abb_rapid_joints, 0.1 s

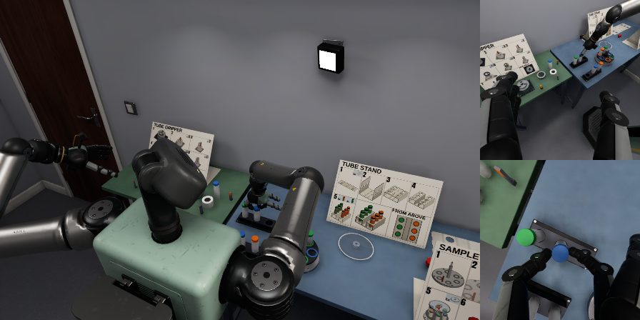R joints 97 2 -120 71 -48 3 -137, 656 50 109, 29 17 -94, 51 -86 0, 26, tips 0 -22 145, 23 102 129, 0 21 147, -23 102 129. L joints 97 132 -63 121 -66 47 157, 318 501 453, 70 -46 -54, -58 -81 -6, 126, tips 0 76 145, 23 -74 147, 0 -74 147, -23 -74 147. Torso joints 833. Base. Camera -285 -368 1092, 73 38 -57, 44 -90 -4
T_ROB_R: MoveAbsJ [97.0,1.9,-120.4,71.0,-48.5,2.8,-136.8], vmax, fine, tool0;
T_ROB_R: g_MoveTo 25.8;
T_ROB_R: Set_thumb [0.0,-22.3,145.4];
T_ROB_R: Set_index [23.0,102.2,129.3];
T_ROB_R: Set_middle [0.0,21.2,147.2];
T_ROB_R: Set_ring [-23.0,102.4,129.3];
T_ROB_L: MoveAbsJ [96.6,131.7,-62.7,120.5,-66.0,46.8,156.9], vmax, fine, tool0;
T_ROB_L: g_MoveTo 126.1;
T_ROB_L: Set_thumb [0.0,75.7,144.9];
T_ROB_L: Set_index [23.0,-74.1,146.5];
T_ROB_L: Set_middle [0.0,-74.1,146.5];
T_ROB_L: Set_ring [-23.0,-74.1,146.5];
Set_torso [832.9];
Set_base [0.0,0.0,0.0];

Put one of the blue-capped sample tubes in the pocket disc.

T_ROB_R: g_MoveTo 9.7;
T_ROB_R: Set_thumb [0.0,-17.3,143.4];
T_ROB_R: Set_index [23.0,96.2,134.3];
T_ROB_R: Set_middle [0.0,12.2,144.2];
T_ROB_R: Set_ring [-23.0,96.4,134.3];
Set_base [-0.1,-0.1,0.0];
